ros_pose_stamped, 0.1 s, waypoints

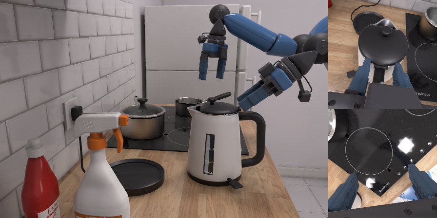R 680 -217 228, 9 1 -100, -63 -77 -7, 94. L 595 123 210, 77 -2 -64, -2 -100 0, 44. Camera 692 904 401, 15 -95 -26, -99 -15 -1
right_pose: {position: {x: 0.6796, y: -0.2165, z: 0.2280}, orientation: {x: -0.940, y: 0.338, z: -0.043, w: 0.020}}
right_gripper: {position: 0.0940}
left_pose: {position: {x: 0.5946, y: 0.1231, z: 0.2104}, orientation: {x: 0.906, y: -0.009, z: 0.423, w: 0.006}}
left_gripper: {position: 0.0442}

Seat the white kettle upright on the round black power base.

right_pose: {position: {x: 0.6801, y: -0.2160, z: 0.2279}, orientation: {x: -0.940, y: 0.338, z: -0.043, w: 0.020}}
left_pose: {position: {x: 0.5825, y: 0.1233, z: 0.1895}, orientation: {x: 0.905, y: -0.007, z: 0.425, w: 0.005}}
